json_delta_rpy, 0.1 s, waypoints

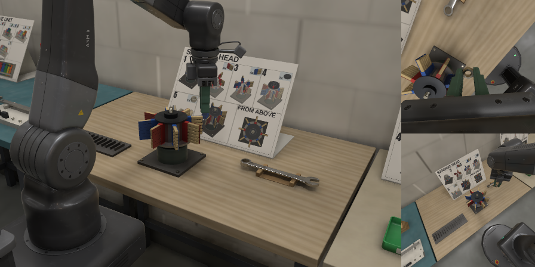R 460 -111 219, 0 -1 -100, -81 -58 0, 18. Base. Camera -416 -582 603, 79 44 -42, 49 -87 1

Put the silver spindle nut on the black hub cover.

{"arm": {"position": {"x": 18.0, "y": 50.5, "z": 1.2}, "rotation": {"roll": 0.3, "pitch": -0.2, "yaw": 17.1}, "grip": 0.00}, "base": {"forward": 0.7, "left": -0.5, "turn_left": 0.0}}
